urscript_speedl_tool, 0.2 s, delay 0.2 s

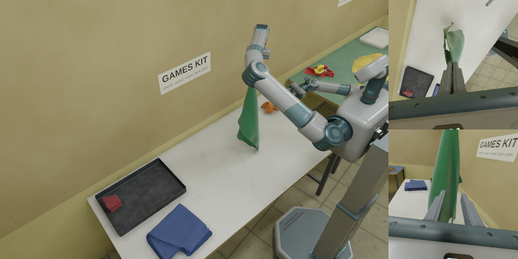R 495 1229 1540, -94 11 -33, -33 0 94, 40. L 295 967 1426, -7 99 -11, 95 4 -30, 3. Base. Camera 1625, -4 70 72, 100 6 0

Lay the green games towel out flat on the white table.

speedl(in_tool([-0.059, 0.015, 0.013, 0.02, 0.02, 0.01]), a=5) # right
rq_move(176) # right
speedl(in_tool([0.000, 0.000, 0.000, 0.00, 0.00, 0.00]), a=5) # left
rq_move(255) # left
set_base([0.000, 0.000, 0.00])
